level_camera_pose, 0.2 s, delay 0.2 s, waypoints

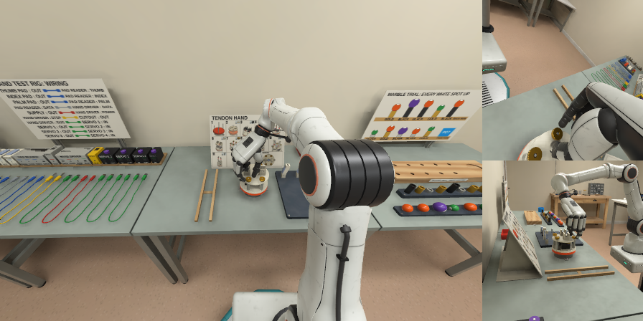R 33 502 519, 7 100 3, -89 8 -45, 15, tips 21 40 176, 21 91 178, 9 62 106, -14 57 94, -30 56 84. Base. Camera 620, 0 62 78, 100 0 0
R508625380507600503411508455015t500500500i500500500m500500500r500500500l500500500 B500500500

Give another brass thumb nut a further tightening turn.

R509617380508600501401508485015i500501500m500500499r500500499l500500499
